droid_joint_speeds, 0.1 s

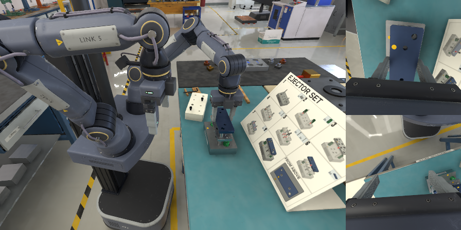R joints -18 -10 -1 103 -19 93 17, 302 -243 280, 0 0 -100, 0 100 0, 110. L joints -6 52 45 77 -49 83 -17, 491 -20 123, 0 0 -100, 97 25 0, 58. Torso joints 480. Base. Camera 433 -616 589, -19 76 -62, 97 22 -2

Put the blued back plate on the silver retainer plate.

[-0.01, 0.01, 0.01, -0.06, 0.00, 0.06, 0.00, 0.00, 0.10, 0.09, 0.18, 0.05, -0.15, 0.03, 0.10, 0.57, -0.018, 0.000, 0.000, 0.00]
